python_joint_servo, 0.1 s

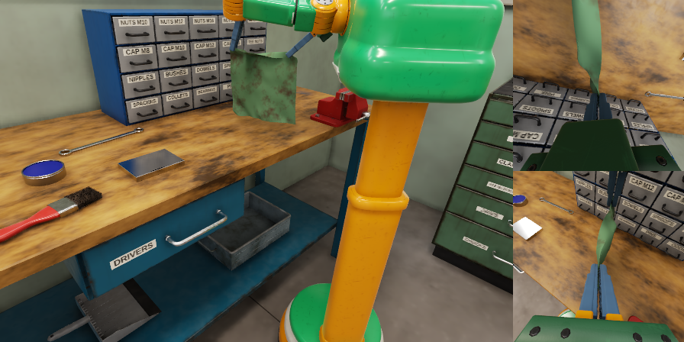R joints 77 -17 -72 106 -128 79 40, 242 235 1137, 18 69 -70, 97 -25 0, 3. L joints 120 85 -96 102 81 -111 -101, 315 418 1140, 11 25 -96, -91 41 0, 2. Torso joints 900. Camera -830 361 1293, 88 -3 -48, -1 -100 4
right.servo_j([1.336, -0.294, -1.259, 1.849, -2.228, 1.386, 0.700])
right.gripper.move(0.003)
left.servo_j([2.102, 1.476, -1.668, 1.784, 1.421, -1.946, -1.768])
left.gripper.move(0.002)
torso.move(0.900)

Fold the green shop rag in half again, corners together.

right.servo_j([1.361, -0.309, -1.229, 1.842, -2.206, 1.405, 0.701])
right.gripper.move(0.004)
left.servo_j([2.118, 1.457, -1.648, 1.761, 1.424, -1.985, -1.780])
